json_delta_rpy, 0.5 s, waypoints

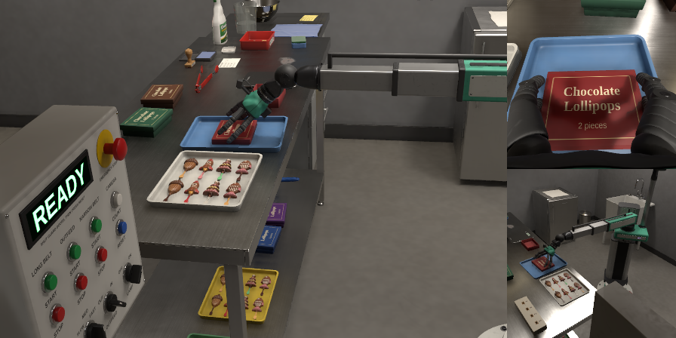R 762 -720 34, 57 -49 -65, -65 -76 -1, 126, tips 18 -76 144, 18 73 145, -18 87 139, -18 -86 138. Camera 1663 886 798, -47 -76 -45, -84 54 -6

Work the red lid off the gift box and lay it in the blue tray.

{"arm": {"position": {"x": -0.1, "y": -0.8, "z": -2.0}, "rotation": {"roll": -0.7, "pitch": -0.6, "yaw": 0.0}, "thumb": {"thumb_x": 0.0, "thumb_y": -1.5, "thumb_z": -1.0}, "index": {"index_x": 0.0, "index_y": 1.4, "index_z": -1.0}, "middle": {"middle_x": 0.0, "middle_y": -10.2, "middle_z": 4.6}, "ring": {"ring_x": 0.0, "ring_y": 10.3, "ring_z": 4.7}}}
